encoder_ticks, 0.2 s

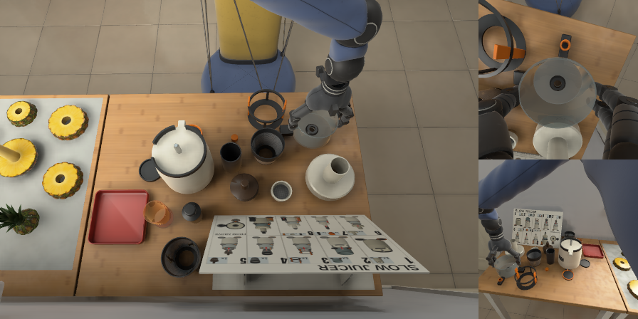R joints 111 -2 -118 103 -58 14 94, 629 195 64, 0 0 -100, -17 98 0, 116, tips 0 -72 177, 15 67 178, -15 66 178. Torso joints 605. Base. Camera 1046 -14 855, -35 -2 -94, -1 100 -2
3310,2024,704,3222,1393,2206,3118,116,0,-72,177,15,67,178,-15,66,178,605,0,0,2048

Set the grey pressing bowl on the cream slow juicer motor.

3310,2024,705,3222,1393,2205,3118,100,0,-48,178,15,46,178,-15,46,178,605,0,0,2048
